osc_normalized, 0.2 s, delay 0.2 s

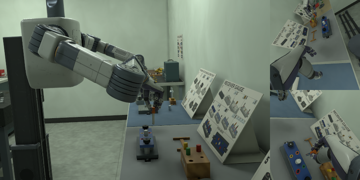R 436 13 184, 0 0 -100, 84 54 0, 7, tips 16 36 124, 24 57 125, 7 58 126, -10 43 55, -22 42 50. L 410 387 163, 0 0 -100, -43 90 0, 68, tips 15 -5 124, 23 -88 125, 6 -88 125, -10 -40 65, -22 -39 59. Base. Camera 394 -1227 475, -3 99 -16, 100 2 -5

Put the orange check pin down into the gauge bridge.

[-0.013, 0.017, -0.103, -0.002, 0.006, -0.004, 1.00, -0.006, -0.004, 0.005, 0.000, 0.000, 0.000, 0.000, 0.000, 0.000, 0.000, 0.000, 0.000, 0.000, 0.000, 0.000, 0.000, 0.000, 0.000, 0.000, 0.000, 0.000, -0.41, 0.000, 0.000, 0.000, 0.000, 0.000, 0.000, 0.000, 0.000, 0.000, 0.000, 0.000, 0.000, 0.000, 0.000, 0.000, 0.000, 0.000, 0.000]
